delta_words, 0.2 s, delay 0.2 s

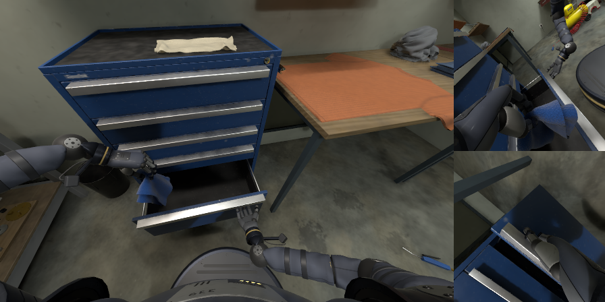R 89 674 293, -21 -30 93, 0 95 31, 0, tips 64 96 80, 24 81 104, 4 85 111, -14 78 104, -31 99 105. L -293 482 297, 15 99 3, -96 15 -22, 8, tips 16 -36 124, 22 -59 126, 4 -59 125, -13 -52 122, -28 -53 109. Base. Head 0 49. Camera 1119, 0 75 66, 100 0 0

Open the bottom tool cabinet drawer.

R down 1 near 7 tipaway 0t500500500i500500500m500500501r500500500l498502499 L right 0 close 8t501479492i499513495m500507497r500500500l500500500 B500500500 E500500
